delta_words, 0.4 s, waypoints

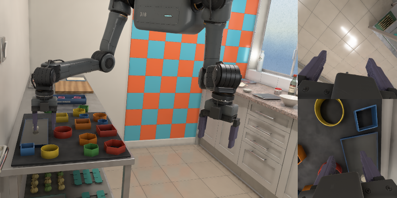R -390 436 1052, -1 100 0, -94 -1 -33, 58. L 249 334 825, 0 100 0, -79 0 61, 94. Base. Camera 524, 2 26 97, 100 -9 0

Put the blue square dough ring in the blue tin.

R left 34 down 22 near 88 ccw 3 B500500500
